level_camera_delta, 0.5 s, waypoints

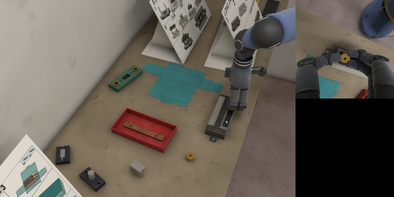R 297 944 959, 0 100 -1, -8 -1 -100, 14, tips 0 -21 158, 15 14 159, -15 16 160. Base. Camera 987, -1 69 72, 100 1 0

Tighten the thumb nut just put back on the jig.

R501500501501511500486t500518489i500487493m500484492 B500500500
